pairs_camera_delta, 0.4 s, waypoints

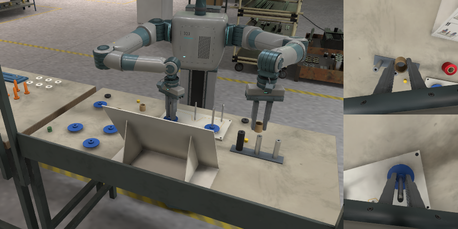R -4 8 1531, -2 87 48, -69 -36 63, 23. L 331 45 1189, -2 88 48, -100 -4 3, 31. Base. Camera 787, 2 -87 -48

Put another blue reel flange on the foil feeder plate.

R: position x=+0 y=-10 z=-6 rotation rx=+0.0 ry=+2.6 rz=+1.5 grip=+17 | L: position x=-70 y=-30 z=+52 rotation rx=+0.1 ry=+0.1 rz=+0.0 grip=-7 | base forward=+0 left=+0 turn_left=+0.0
